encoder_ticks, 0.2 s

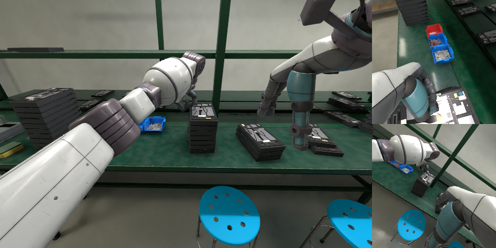R joints 118 52 -40 134 78 -115 67, 568 -197 355, 0 0 -100, 100 0 0, 119, tips 21 -13 152, 30 130 154, 6 130 155. L joints 123 2 -60 40 49 -101 135, 1038 -6 199, 34 -44 -83, 10 -86 50, 0, tips 24 -46 133, 28 -66 136, 9 -55 84. Torso joints 279. Camera 269 2 507, 88 2 -47, 2 -100 0
3391,2643,1589,3572,2932,737,2813,119,21,-13,152,30,130,154,6,130,155,3448,2067,1369,2498,2602,903,3588,0,24,-46,133,28,-66,136,9,-55,84,279

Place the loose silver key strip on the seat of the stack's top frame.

3391,2643,1589,3572,2932,737,2812,119,21,-13,152,30,130,154,6,130,155,3449,2064,1369,2492,2601,906,3586,0,24,-49,132,28,-63,135,9,-55,84,279
